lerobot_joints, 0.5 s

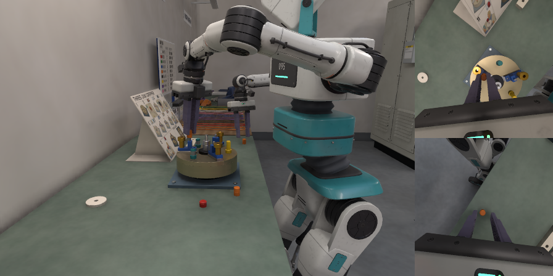R joints 99 131 -107 137 -93 88 -96, 155 -431 865, -4 15 -99, 98 22 0, 40. L joints 107 8 -99 90 -77 76 23, 442 -57 983, 9 -12 -99, -84 -54 -1, 16. Torso joints 350. Base. Camera 509 881 1192, -13 -96 -24, -99 14 -1
{"right_j1.pos": 99.2, "right_j2.pos": 131.1, "right_j3.pos": -107.4, "right_j4.pos": 136.8, "right_j5.pos": -92.7, "right_j6.pos": 88.3, "right_j7.pos": -95.8, "right_grip.pos": 31, "left_j1.pos": 107.2, "left_j2.pos": 8.1, "left_j3.pos": -98.7, "left_j4.pos": 89.8, "left_j5.pos": -76.5, "left_j6.pos": 76.2, "left_j7.pos": 22.5, "left_grip.pos": 13, "t1.pos": 350.5, "forward.pos": 0.0, "left.pos": 0.0, "turn_left.pos": 0.0}

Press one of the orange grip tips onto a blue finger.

{"right_j1.pos": 99.2, "right_j2.pos": 130.9, "right_j3.pos": -107.4, "right_j4.pos": 136.7, "right_j5.pos": -92.7, "right_j6.pos": 88.3, "right_j7.pos": -95.8, "right_grip.pos": 31, "left_j1.pos": 106.0, "left_j2.pos": 8.0, "left_j3.pos": -99.6, "left_j4.pos": 90.1, "left_j5.pos": -77.7, "left_j6.pos": 75.0, "left_j7.pos": 22.9, "left_grip.pos": 0, "t1.pos": 350.4, "forward.pos": 0.0, "left.pos": 0.0, "turn_left.pos": 0.0}
